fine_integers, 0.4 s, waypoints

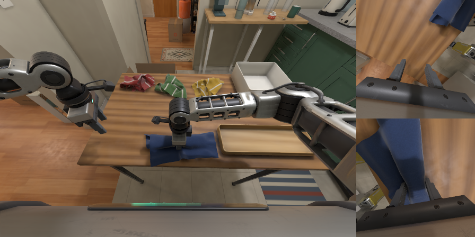R 331 -4 865, 0 0 -100, 100 -2 0, 47. L 345 271 983, 0 0 -100, -95 -32 0, 50. Base. Head 0 54. Camera 113 0 1339, 58 0 -81, 0 -100 0
33085,-369,86491,22457,21967,50,4651,34504,27149,98286,-25546,18282,38,5000,0,0,0,3,9479

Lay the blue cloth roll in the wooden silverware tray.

33076,-381,86519,22267,22000,171,4251,34503,27148,98288,-25546,18282,38,5000,-1,2,0,9,9474
